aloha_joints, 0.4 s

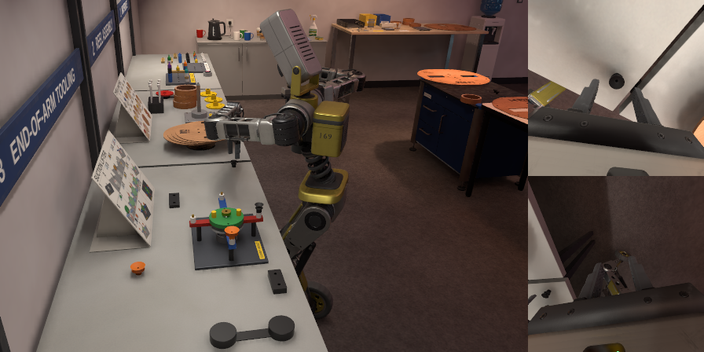R joints 85 121 -76 128 -82 96 60, 199 -470 185, 0 0 -100, -80 -60 0, 42. L joints 80 -11 -92 74 -100 88 -46, 378 -137 65, 0 0 -100, 76 -66 0, 56. Torso joints 390. Base. Camera -325 1650 877, 27 -86 -43, -95 -31 2
[1.388, -0.185, -1.598, 1.292, -1.742, 1.530, -0.803, 0.51, 1.485, 2.117, -1.324, 2.232, -1.429, 1.680, 1.053, 0.38, 0.390, 0.000, 0.000, 0.000]

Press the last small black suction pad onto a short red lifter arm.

[1.385, -0.186, -1.604, 1.298, -1.753, 1.522, -0.796, 0.44, 1.485, 2.117, -1.324, 2.232, -1.429, 1.680, 1.053, 0.38, 0.389, 0.000, 0.000, 0.000]
